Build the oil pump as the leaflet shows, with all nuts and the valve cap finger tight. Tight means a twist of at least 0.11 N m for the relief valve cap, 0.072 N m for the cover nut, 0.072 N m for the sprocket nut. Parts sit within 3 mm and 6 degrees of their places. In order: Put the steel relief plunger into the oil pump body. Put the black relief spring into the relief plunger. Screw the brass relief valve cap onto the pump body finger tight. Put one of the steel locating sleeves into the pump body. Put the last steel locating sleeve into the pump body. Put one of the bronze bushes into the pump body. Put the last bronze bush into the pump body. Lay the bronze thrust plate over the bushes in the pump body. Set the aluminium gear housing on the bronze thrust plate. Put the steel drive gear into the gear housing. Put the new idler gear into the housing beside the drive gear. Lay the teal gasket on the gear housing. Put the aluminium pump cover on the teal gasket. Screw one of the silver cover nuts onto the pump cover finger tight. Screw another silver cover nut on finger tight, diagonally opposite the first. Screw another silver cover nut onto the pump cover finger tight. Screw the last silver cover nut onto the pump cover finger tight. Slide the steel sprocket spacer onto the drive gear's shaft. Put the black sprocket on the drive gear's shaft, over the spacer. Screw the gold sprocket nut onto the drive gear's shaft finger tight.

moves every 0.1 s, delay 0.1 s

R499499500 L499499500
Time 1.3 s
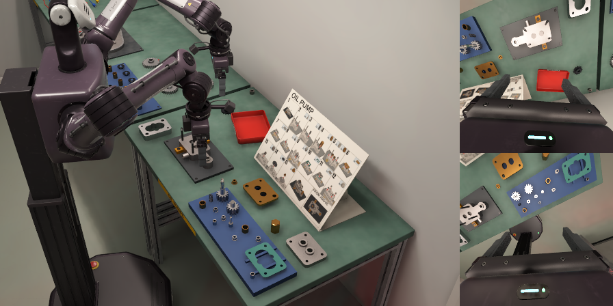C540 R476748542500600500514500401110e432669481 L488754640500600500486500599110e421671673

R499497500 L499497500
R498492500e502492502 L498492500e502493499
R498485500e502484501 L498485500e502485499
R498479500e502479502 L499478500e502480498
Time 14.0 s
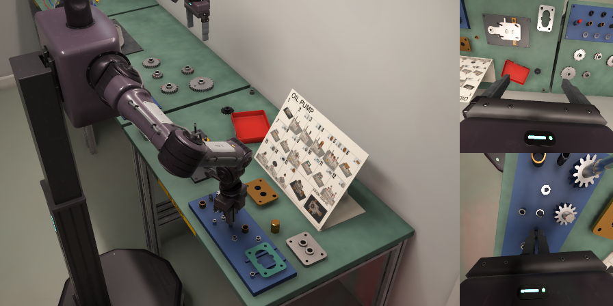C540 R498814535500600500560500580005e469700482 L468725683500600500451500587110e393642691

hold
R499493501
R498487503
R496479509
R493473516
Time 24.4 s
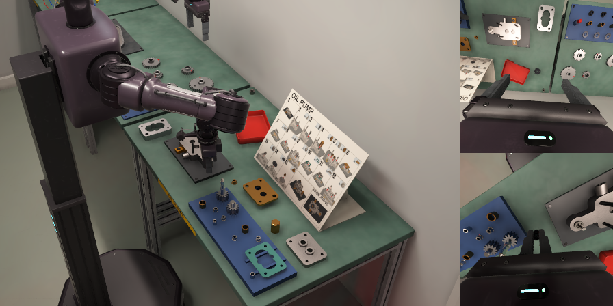C540 R479804588500600500487500599011e496700525 L468725684500600500451500587110e393642691

R494492543e503499544
R495496536e500502536
R496501526501500500500e498504527
R498504516
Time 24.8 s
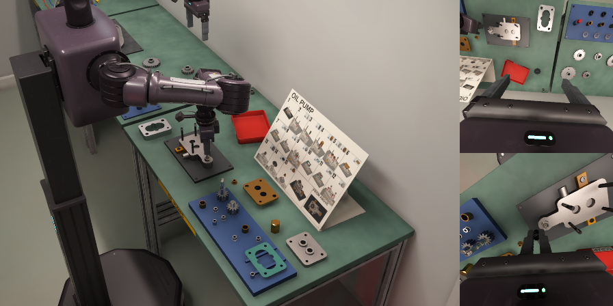C540 R476800610500600500487500599011e498701547 L468725684500600500451500587110e393642691

R499506506
R499505501
R499503499
hold
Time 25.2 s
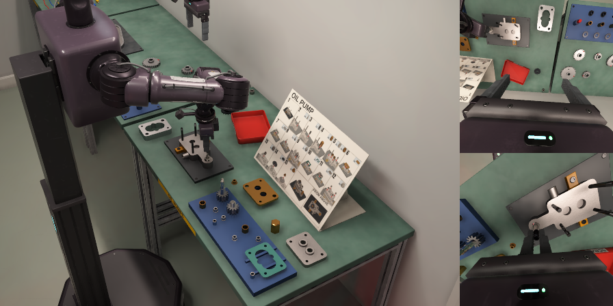C540 R476803613500600500487500599011e497702549 L468725684500600500451500587110e393642691

hold
hold
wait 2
R500499498
hold
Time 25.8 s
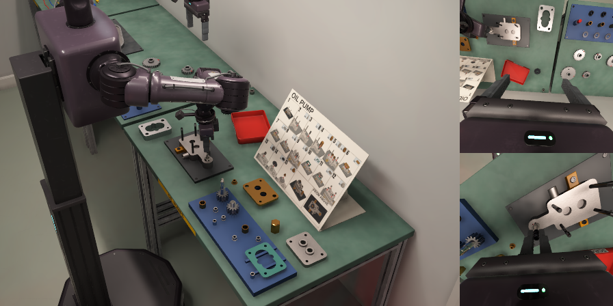C540 R476803613500600500487500599011e497702549 L468725684500600500451500587110e393642691

hold
hold
R500500499
R500501499
R500502499
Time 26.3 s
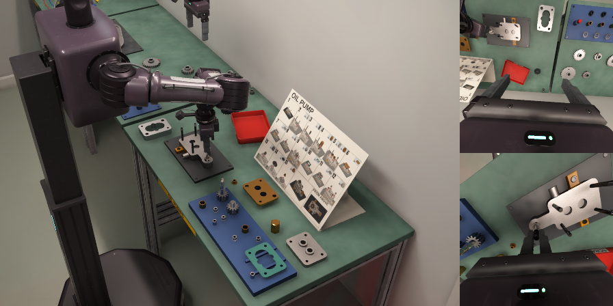C540 R476803612500600500487500599011e497702549 L468725684500600500451500587110e393642691

R500503499
R499505499
R499505499
R499505500
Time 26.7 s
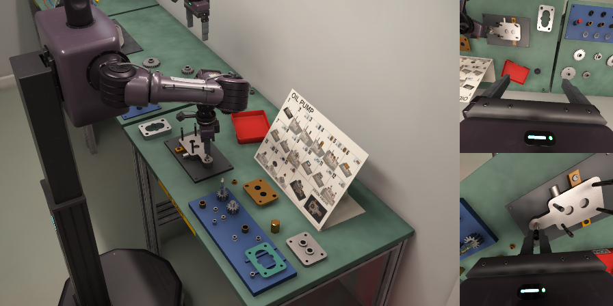C540 R477805612500600500487500599011e497703549 L468725684500600500451500587110e393642691

R499505500
R499505499
R500505499
R500505499
